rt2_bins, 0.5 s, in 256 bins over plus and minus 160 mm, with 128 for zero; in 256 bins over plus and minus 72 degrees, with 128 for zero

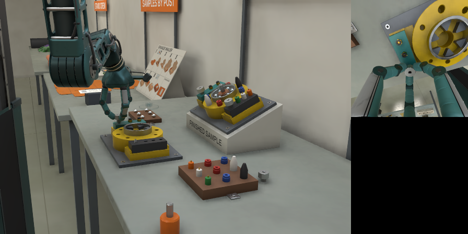R 138 367 81, 0 0 -100, -51 -86 0, 19, tips 0 -16 152, 15 9 152, -16 9 152. Base. Camera 294 -811 400, 2 96 -27, 100 -2 0

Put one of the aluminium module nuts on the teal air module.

0 128 128 127 128 127 51 249 128 128 128 128 128 128 128 128 128 128 128 128
